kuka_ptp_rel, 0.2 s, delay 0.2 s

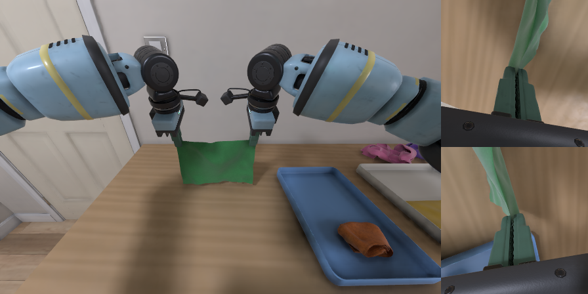R joints 143 20 -88 76 90 -93 -33, 638 -98 954, 28 0 -96, 96 -1 28, 2. L joints 148 24 -96 79 96 -88 -36, 637 128 951, 27 0 -96, -96 2 -27, 2. Torso joints 253. Base. Head 0 32. Camera 249 0 1175, 85 0 -53, 0 -100 0

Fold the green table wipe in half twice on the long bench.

R: PTP_REL {A1 -0.41, A2 -1.20, A3 -0.03, A4 -3.35, A5 -1.70, A6 1.47, A7 -2.10}
R: GRIP(0.6)
L: PTP_REL {A1 -0.66, A2 -1.50, A3 0.23, A4 -3.52, A5 -1.49, A6 1.24, A7 -1.96}
L: GRIP(0.0)
